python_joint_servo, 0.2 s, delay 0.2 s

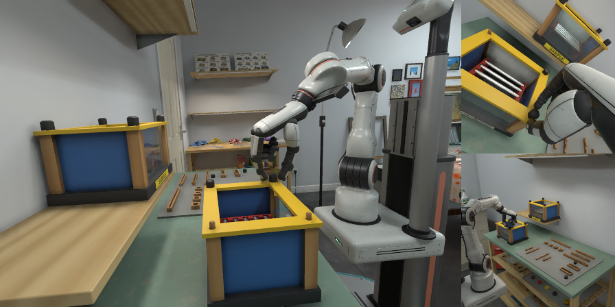R joints -42 -20 117 -49 65 36, 450 239 176, 5 0 -100, 100 -1 5, 12, tips 21 43 176, 22 90 178, 9 62 105, -14 57 94, -30 56 84. Torso joints 356. Base. Camera 599 813 342, -7 -98 -18, -100 8 -5
arm.servo_j([-0.727, -0.349, 2.040, -0.856, 1.141, 0.624])
arm.gripper.move(0.012)
arm.move_thumb(0.021, 0.043, 0.176)
arm.move_index(0.022, 0.090, 0.178)
arm.move_middle(0.009, 0.062, 0.105)
arm.move_ring(-0.014, 0.057, 0.094)
arm.move_little(-0.030, 0.056, 0.084)
torso.move(0.356)
base.move(0.000, 0.000, 0.000)

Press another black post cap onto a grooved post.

arm.gripper.move(0.004)
arm.move_thumb(0.021, 0.048, 0.176)
arm.move_index(0.023, 0.083, 0.178)
